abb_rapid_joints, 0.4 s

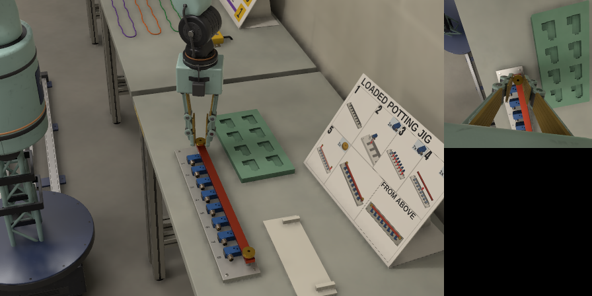R joints 41 44 116 0 19 -111, 550 -447 920, 0 0 -100, 94 -34 0, 28. Torso joints 227. Base. Camera 179 -1823 1957, 24 76 -60, 96 -29 2
MoveAbsJ [40.7,44.4,116.3,0.1,19.1,-111.0], vmax, fine, tool0;
g_MoveTo 28.4;
Set_torso [226.7];
Set_base [0.0,0.0,0.0];

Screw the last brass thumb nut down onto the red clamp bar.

MoveAbsJ [40.5,44.4,116.3,-0.2,19.2,-72.0], vmax, fine, tool0;
g_MoveTo 23.8;
